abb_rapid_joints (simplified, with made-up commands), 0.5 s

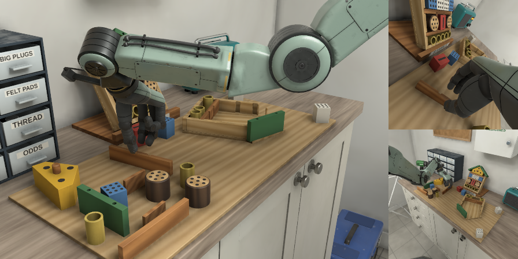R joints -35 41 56 -36 -109 104, 646 252 73, 0 0 -100, 22 -97 0, 26, tips 19 33 149, 30 79 150, 8 79 150, -13 49 80. Torso joints 780. Base. Camera 4 805 469, 60 -69 -40, -76 -65 0
MoveAbsJ [-35.3,40.5,56.2,-35.9,-108.7,104.2], v10, fine, tool0;
g_MoveTo 26.4;
Set_thumb [19.3,33.4,149.2];
Set_index [30.3,78.8,150.5];
Set_middle [8.4,79.1,149.9];
Set_ring [-13.4,48.5,79.7];
Set_torso [780.0];
Set_base [0.0,0.0,0.0];

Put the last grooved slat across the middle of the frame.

MoveAbsJ [-35.3,40.6,50.6,-34.9,-104.0,107.6], v80, fine, tool0;
Set_thumb [19.5,33.4,149.1];
Set_index [30.2,78.8,150.5];
Set_middle [8.4,78.7,149.8];
Set_ring [-13.4,48.5,79.8];
